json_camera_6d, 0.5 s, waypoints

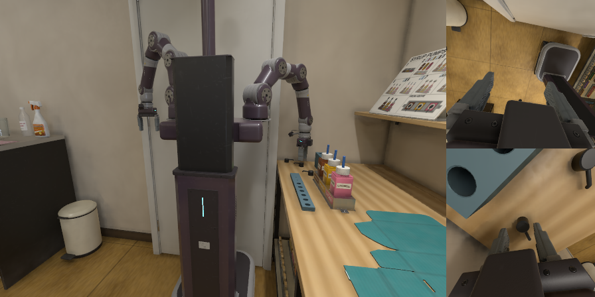R 473 55 1228, 1 97 23, -65 18 -74, 46. L -437 -117 1220, 1 97 23, 98 4 -19, 94. Base. Camera 394, -1 -97 -23
{"right": {"position": [0.473, 0.055, 1.228], "rotation": [0.759, 0.142, -0.635, -0.650, 0.180, -0.738], "gripper": 0.046}, "left": {"position": [-0.437, -0.117, 1.220], "rotation": [0.194, -0.225, 0.955, 0.981, 0.037, -0.191], "gripper": 0.094}, "base": [0.000, 0.000, 0.000]}

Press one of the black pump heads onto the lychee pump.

{"right": {"position": [0.469, 0.090, 1.235], "rotation": [0.752, 0.144, -0.643, -0.659, 0.178, -0.731], "gripper": 0.046}, "left": {"position": [-0.437, -0.117, 1.220], "rotation": [0.194, -0.226, 0.955, 0.981, 0.038, -0.191], "gripper": 0.094}, "base": [0.000, 0.000, 0.000]}
